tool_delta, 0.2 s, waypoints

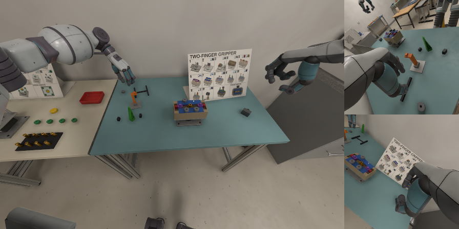R 382 261 347, 0 100 0, -26 0 97, 13, tips 24 34 133, 26 82 135, 9 54 93. L -298 441 640, 2 100 -2, -89 3 45, 38, tips 22 -29 153, 33 -87 154, 9 -87 155. Base. Head 11 51. Camera 561, 0 77 63, 100 0 0

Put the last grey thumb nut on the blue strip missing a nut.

R500500500500500500501t500500500i499501500m500500500 L501544517499499481499t500500500i500500500m500501500
